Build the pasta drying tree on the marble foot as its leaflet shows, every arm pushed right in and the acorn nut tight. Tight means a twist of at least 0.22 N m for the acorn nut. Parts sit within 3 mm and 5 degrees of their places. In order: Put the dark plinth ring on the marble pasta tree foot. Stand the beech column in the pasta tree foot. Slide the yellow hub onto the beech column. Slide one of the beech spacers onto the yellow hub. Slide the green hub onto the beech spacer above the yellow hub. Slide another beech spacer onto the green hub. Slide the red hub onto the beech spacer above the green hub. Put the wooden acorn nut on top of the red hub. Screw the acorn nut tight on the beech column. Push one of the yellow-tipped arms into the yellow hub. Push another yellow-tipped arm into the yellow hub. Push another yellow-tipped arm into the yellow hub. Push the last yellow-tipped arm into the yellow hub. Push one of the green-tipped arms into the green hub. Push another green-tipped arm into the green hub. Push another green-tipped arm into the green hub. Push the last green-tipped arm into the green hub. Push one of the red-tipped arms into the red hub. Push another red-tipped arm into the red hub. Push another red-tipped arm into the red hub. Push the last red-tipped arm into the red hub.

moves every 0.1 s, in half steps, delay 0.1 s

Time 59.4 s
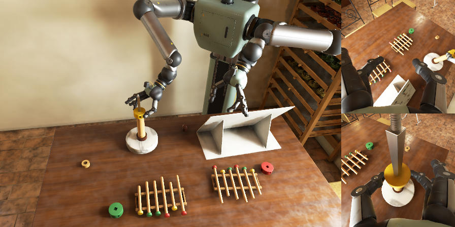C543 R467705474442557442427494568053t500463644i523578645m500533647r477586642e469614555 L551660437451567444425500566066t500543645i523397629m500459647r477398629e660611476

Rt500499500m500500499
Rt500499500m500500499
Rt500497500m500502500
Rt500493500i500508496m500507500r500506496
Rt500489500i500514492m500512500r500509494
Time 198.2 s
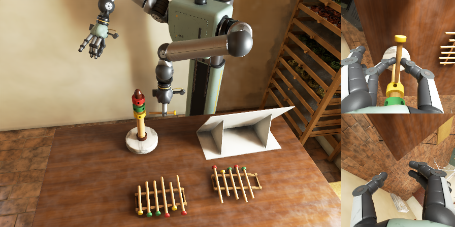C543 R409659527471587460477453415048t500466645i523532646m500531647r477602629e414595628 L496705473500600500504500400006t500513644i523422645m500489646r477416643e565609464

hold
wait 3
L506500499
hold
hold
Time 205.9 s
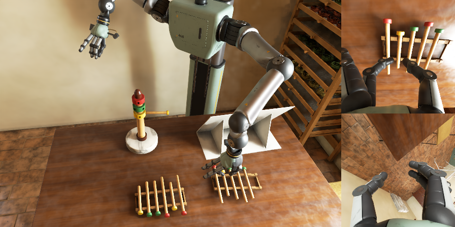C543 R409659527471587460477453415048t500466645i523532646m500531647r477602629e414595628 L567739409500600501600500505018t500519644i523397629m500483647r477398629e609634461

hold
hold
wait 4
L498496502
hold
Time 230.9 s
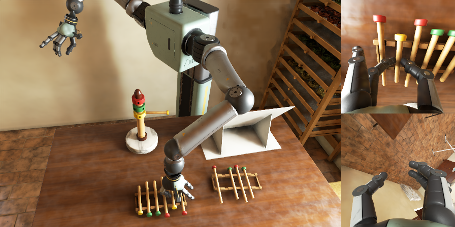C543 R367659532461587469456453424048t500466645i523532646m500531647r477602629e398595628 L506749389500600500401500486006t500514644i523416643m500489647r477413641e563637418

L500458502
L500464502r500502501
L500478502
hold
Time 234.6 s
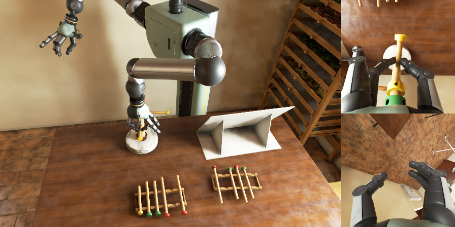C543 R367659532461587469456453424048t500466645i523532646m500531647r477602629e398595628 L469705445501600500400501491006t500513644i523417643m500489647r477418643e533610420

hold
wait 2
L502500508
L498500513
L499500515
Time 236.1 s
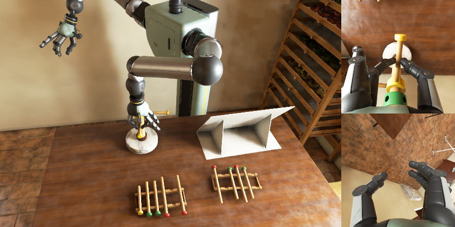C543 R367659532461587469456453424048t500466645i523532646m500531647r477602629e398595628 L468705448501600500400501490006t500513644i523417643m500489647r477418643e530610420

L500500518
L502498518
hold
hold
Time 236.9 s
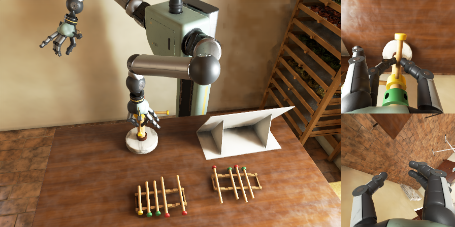C543 R367659532461587469456453424048t500466645i523532646m500531647r477602629e398595628 L468705452501600500400501490003t500512644i523417643m500491646r477418643e529609420

Lt500493497i500496497m500510495r500501500
Lt500498499i500498499m500503499
Lt500501500i500499500m500499500r500499500
Lm500499500r500499500
Lt500502500m500499500
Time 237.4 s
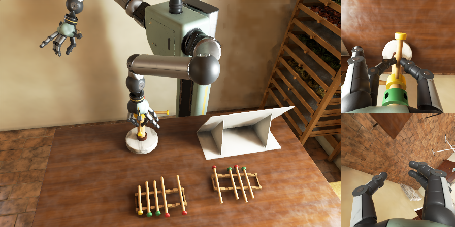C543 R367659532461587469456453424048t500466645i523532646m500531647r477602629e398595628 L468705452501600500400501490005t500513644i523416643m500490646r477417643e528609420

Lm500499500
Lt500504500i500497498m500496500r500497498
Lt500506500i500492495m500493499r500491494
Lt500507500i500487491m500493499r500486491
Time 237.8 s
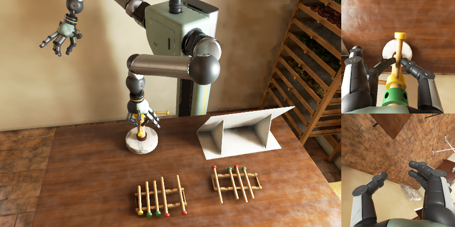C543 R367659532461587469456453424048t500466645i523532646m500531647r477602629e398595628 L468705452501600500400501490011t500516644i523415643m500487647r477416643e528609420

Lt500504500i500487491m500496500r500488492
Lt500500501i500491493r500489492
Li500493494
L502496500t500499500
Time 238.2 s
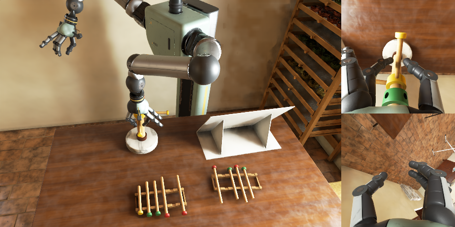C543 R367659532462587469456453424048t500466645i523532646m500531647r477602629e398595628 L468705452501600500400501490021t500520645i523402633m500482646r477402634e528609420

L502480500t500499500i500497497r500496497e502474508
L502464498i500498498e507456515
L503462485e514470509
L504474471r500498498e521488502
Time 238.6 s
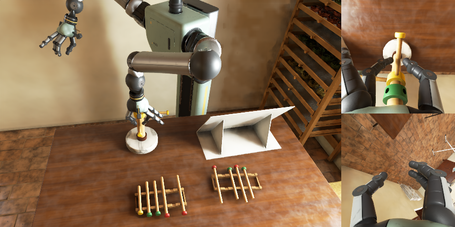C543 R367660532462587469456453424048t500466645i523532646m500531647r477602629e398595628 L468701451501600500400501490019t500519645i523398630m500482646r477399631e531603422

L506490456
L508506446
L508518429r500497497
L510528415498498500500
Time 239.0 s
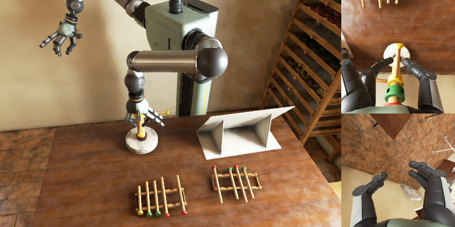C543 R367659532462587469456453424048t500466645i523532646m500531647r477602629e398595628 L468700441501600500400501490019t500519645i523398629m500482646r477400631e536605421

L510534406
L510538404500498502500
L510542404
L509548409498498500500
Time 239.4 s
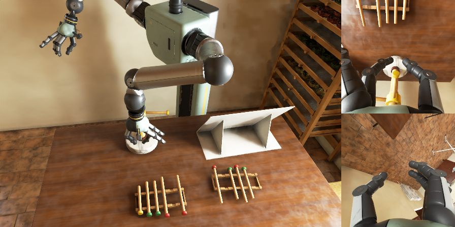C543 R367659532461587469456453424048t500466645i523532646m500531647r477602629e398595628 L470708421500600501401500489019t500519645i523398629m500482646r477399631e540612419

L507554411
L505558413498498500500
L504564416e474546491
L501568420498498500500e472556491
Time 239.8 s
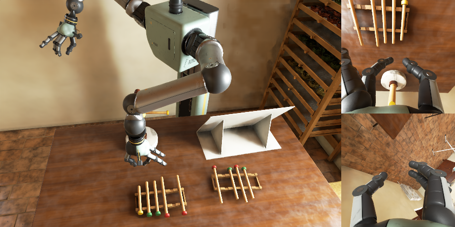C543 R367659532461587469456453424048t500466645i523532646m500531647r477602629e398595628 L471720401501600501401501488019t500519645i523398629m500482646r477399631e536619417

L499568431e468554494
L499564441498498502500e467550498
Re499498496 L498550458498498502500e473546499
L499536474e478538500
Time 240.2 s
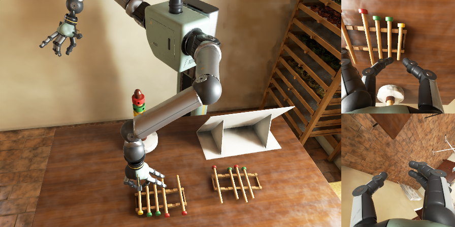C543 R367660532462587469456453424048t500466645i523532646m500531647r477602629e398595628 L471735386500600501401501486019t500519645i523398629m500482646r477399631e530630416

L500518488
hold
hold
hold
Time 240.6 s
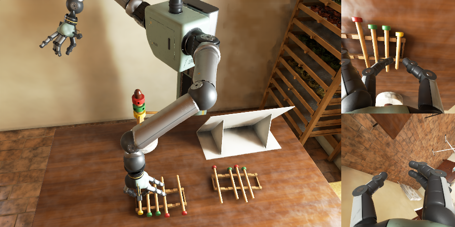C543 R367659532461587469456453424048t500466645i523532646m500531647r477602629e398595628 L471738383500600500401500486019t500519645i523398629m500482646r477399631e529633416

hold
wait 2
L500496502
hold
hold
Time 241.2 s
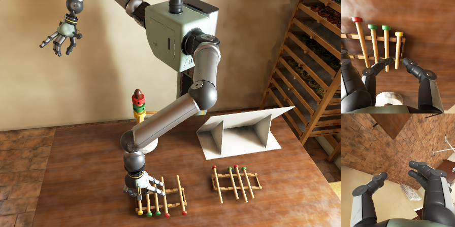C543 R367659532461587469456453424048t500466645i523532646m500531647r477602629e398595628 L471738383500600500401500486019t500519645i523398629m500482646r477399631e529632416

hold
L502516502
L502532502
L503540504
L500536502
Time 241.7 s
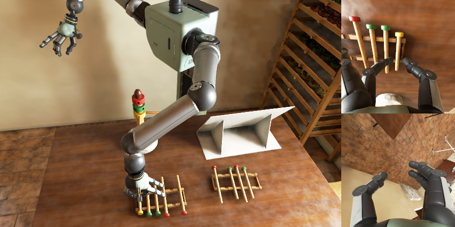C543 R367659532461587469456453424048t500466645i523532646m500531647r477602629e398595628 L471743383500600500401500486019t500519645i523398629m500482646r477399631e528636416

L500534502
L502530502498498500500
L502528502
L502522502
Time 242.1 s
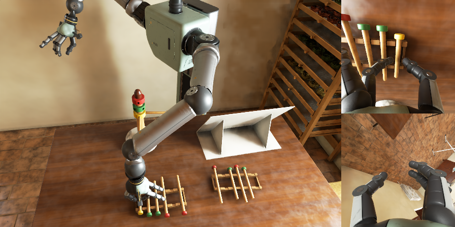C543 R367659532461587469456453424048t500466645i523532646m500531647r477602629e398595628 L471750384500600500401500485019t500519645i523398629m500482646r477399631e526640417

L502514502
hold
L500498502
hold
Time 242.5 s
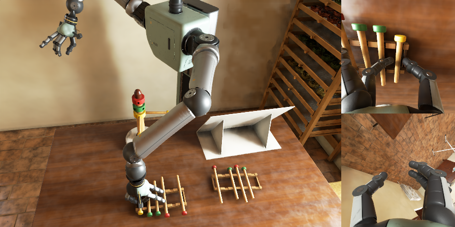C543 R367659532461587469456453424048t500466645i523532646m500531647r477602629e398595628 L471753384500600499401500485019t500519645i523398629m500482646r477399631e525641417

Lt500498500m500501500r500498498
Lt500495500m500504500
Lt500495500
Lt500495500m500504500
Lt500495500m500505500
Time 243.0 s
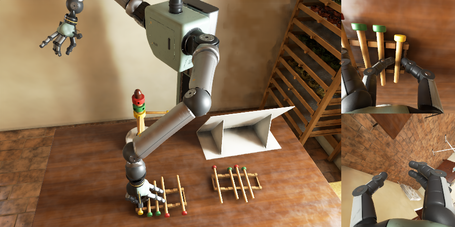C543 R367659532461587469456453424048t500466645i523532646m500531647r477602629e398595628 L471753384500600499401500485011t500515645i523398629m500486646r477400632e525641417

Lt500495500
Lt500498499m500502499
Lt500495497i500502502m500508496r500499499
Lt500491495i500506505m500514493r500502502
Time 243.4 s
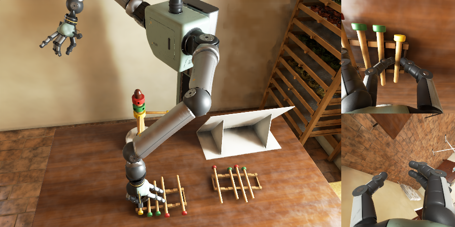C543 R367659532461587469456453424048t500466645i523532646m500531647r477602629e398595628 L471753384500600499401500485008t500513645i523398629m500487647r477400632e525641417

Lt500490495m500516493r500506504
L503494504i500506505r500507505
L501482504i500506505r500506505
L500466502i500507505r500507504
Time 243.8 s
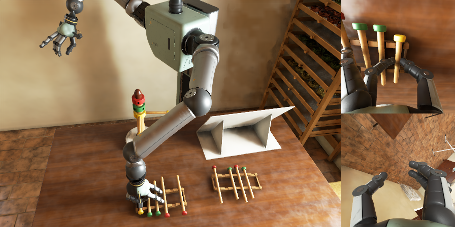C543 R367659532461587469456453424048t500466645i523532646m500531647r477602629e398595628 L471752384500600499401500485006t500512644i523404635m500488646r477407637e526640417

L500456502i500507505r500507504
L502456502r500506504
L500458502i500505503r500507504
L500464502
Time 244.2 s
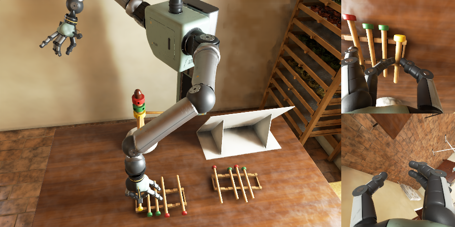C543 R367659532461587469456453424048t500466645i523532646m500531647r477602629e398595628 L471743384500600499401500485006t500512644i523411640m500488646r477414642e529635416

L500478502
Li500504502r500503501
hold
Li500504502r500503501
L499496504500502500500
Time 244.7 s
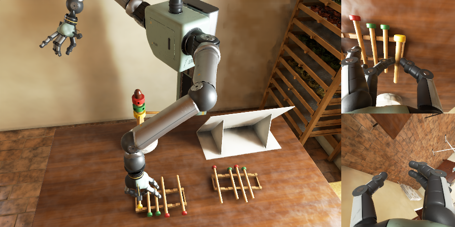C543 R367659532461587469456453424048t500466645i523532646m500531647r477602629e398595628 L471740384500600499401500485006t500512644i523416643m500488646r477420644e529634416

L487490515500508500500t500491497i500503501
L469482530500514500500
L450476548500524500500i500503501
L439470563500534500500e457476508
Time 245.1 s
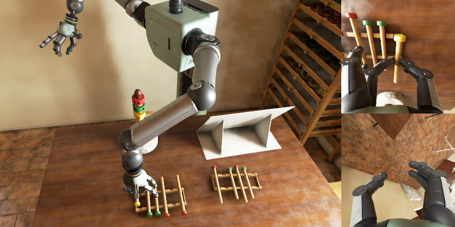C543 R367659532461587469456453424048t500466645i523532646m500531647r477602629e398595628 L466738388500600499400500493006t500512645i523420644m500488646r477422645e526632417

L433464574500542500500
L434462580500548500500
L440462587502552500500
L444460588502554500500
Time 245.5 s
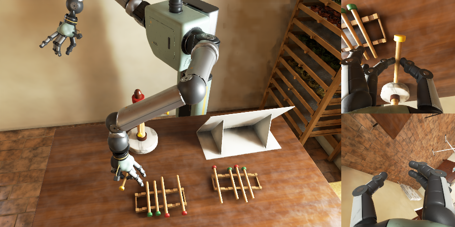C543 R367660532462587469456453424048t500466645i523532646m500531647r477602629e397594628 L452731404500600499403500526006t500512645i523421644m500488646r477422645e516626419

L451462591500558500500
L455462594500560500500
L462460597500558500500e456466525
L467460600500558500500e458464527
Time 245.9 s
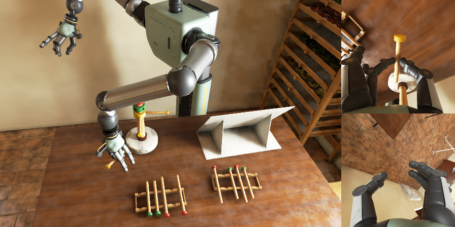C543 R367660532461587469456453424048t500466645i523532646m500531647r477602629e398595628 L441723424500600500423500564006t500512645i523421644m500488646r477422645e507619423

L477460598500558500500e464466525
L483460599502556500500
L489458600502552500500
L495460599502548500500
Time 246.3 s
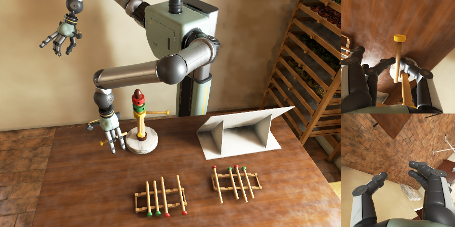C543 R367659532462587469456453424048t500466645i523532646m500531647r477602629e398595628 L435714446500600500457500590006t500512645i523421644m500488646r477422645e501612429

L498462596500542500500
L503468587500536500500
L503474569502526500500
L505482548502516500500
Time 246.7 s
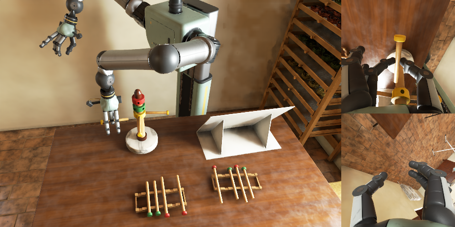C543 R367660532462587469456453424048t500466645i523532646m500531647r477602629e398595628 L435707466500600499486501599006t500512645i523421644m500488646r477422645e495606434

L503490524
L503496506
hold
hold
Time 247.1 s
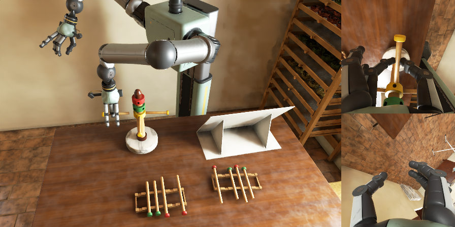C543 R367660532462587469456453424048t500466645i523532646m500531647r477602629e398595628 L435705470500600500490500600006t500512645i523421644m500488646r477422645e494606435

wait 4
L504500499
hold
L504498499
hold
hold
L510500500
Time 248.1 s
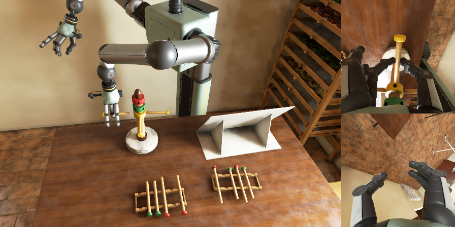C543 R367660532462587469456453424048t500466645i523532646m500531647r477602629e398595628 L435705470500600500490500600006t500512645i523421644m500488646r477422645e495606435

L516500499
L518498498
L516498497
L512498498
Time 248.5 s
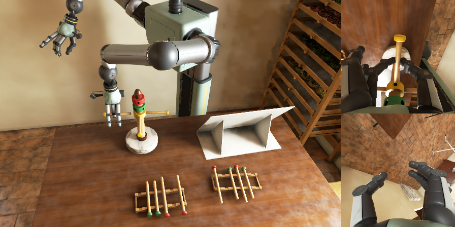C543 R367660532462587469456453424048t500466645i523532646m500531647r477602629e398595628 L438705470500600500490500600006t500512645i523421644m500488646r477422645e497606433

hold
hold
hold
hold
L507500503
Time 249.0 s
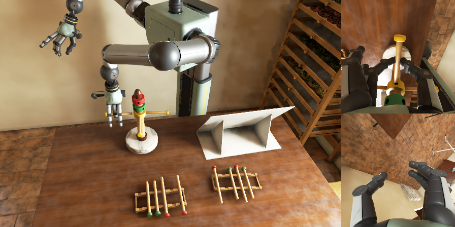C543 R367660532462587469456453424048t500466645i523532646m500531647r477602629e398595628 L438705469500600500490500600006t500512645i523421644m500488646r477422645e497606433

L509500504
L513500504
L515498501
L512498500
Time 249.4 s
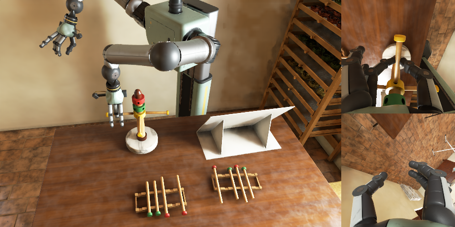C543 R367660532462587469456453424048t500466645i523532646m500531647r477602629e398595628 L440705470500600500490500600006t500512645i523421644m500488646r477422645e498606433

hold
hold
hold
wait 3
L511498502
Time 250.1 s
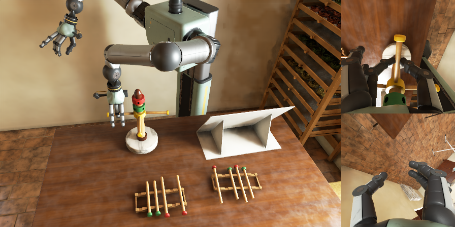C543 R367660532462587469456453424048t500466645i523532646m500531647r477602629e398595628 L441705470500600500490500600006t500512645i523421644m500488646r477422645e498606432

L519498502
L521498502
L519498502
hold
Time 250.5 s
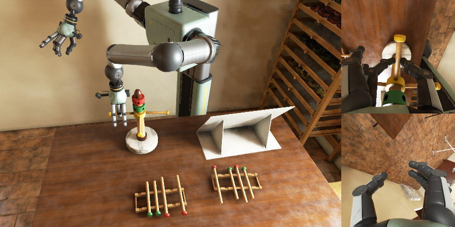C543 R367660532462587469456453424048t500466645i523532646m500531647r477602629e398595628 L444705471500600500490500600006t500512645i523421644m500488646r477422645e500606431

hold
hold
L506500501
L508500500
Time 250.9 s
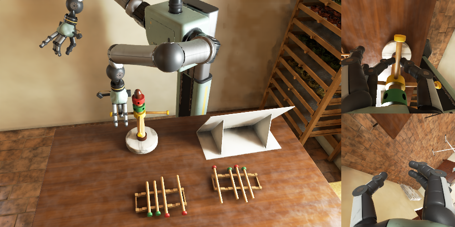C543 R366660532462587469456453424048t500466645i523532646m500531647r477602629e398595628 L444705471500600500490500600006t500512645i523421644m500488646r477422645e501606431

L508498500
hold
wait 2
Lt500495498m500508497
Lt500499500m500501500
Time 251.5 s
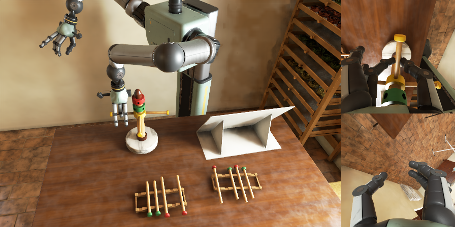C543 R366660532462587469456453424048t500466645i523532646m500531647r477602629e398595628 L444705471500600500490500600006t500512645i523421644m500488646r477422645e501605431

Lt500501500m500499500
Lt500501500
Lt500501500m500500499
Lt500502500m500499500
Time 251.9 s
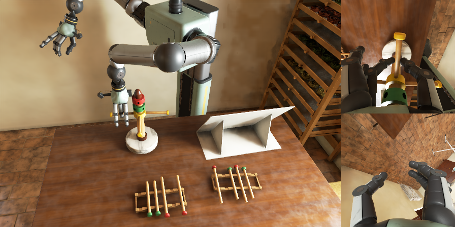C543 R367659532461587469456453424048t500466645i523532646m500531647r477602629e398595628 L445705471500600500490500600010t500513645i523421644m500486646r477422645e501606431

Lt500504500m500497500
Lm500497500
Lt500504500i500492496r500492496
Li500486492m500499500r500484491
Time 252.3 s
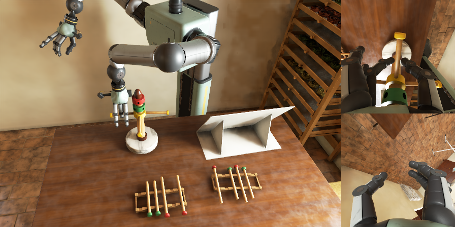C543 R367660532462587469456453424048t500466645i523532646m500531647r477602629e398595628 L445705471500600500490500600016t500517645i523421644m500483646r477422645e501606431

Li500486492r500483490
Li500487491r500485490
L504488499i500489492r500490492
L504468499i500491493r500493494e507476507
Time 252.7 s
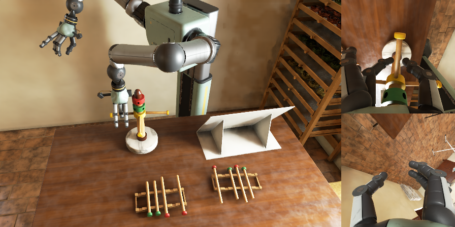C543 R367660532462587469456453424048t500466645i523532646m500531647r477602629e398595628 L445705471500600500490500600018t500519645i523405635m500483646r477403634e501605431

L502458489500496500500
L503466473500490500500
L503482453500484500500
L502498438500478500500i500499499r500499499
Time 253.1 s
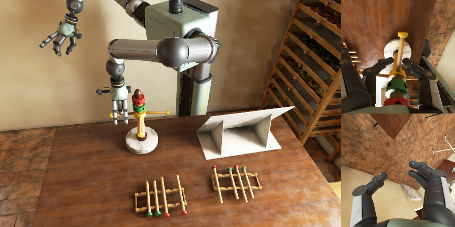C543 R367659533462587469456453424048t500466645i523532646m500531647r477602629e398595628 L445698467500600500485500599018t500519645i523398630m500483646r477398630e506601430

L501512422500470500500
L504524405500460500500
L508530395500452500500
L511536390498448500500
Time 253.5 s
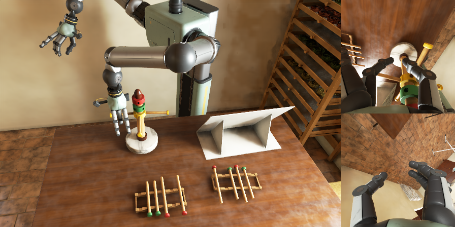C543 R367660532462587469456453424048t500466645i523532646m500531647r477602629e398595628 L445702449500600500461500592018t500519645i523398629m500483646r477398629e512606425

L518540393498444500500
L529544397498440500500
L538548401498440500500
L547552405498438502500e535534483
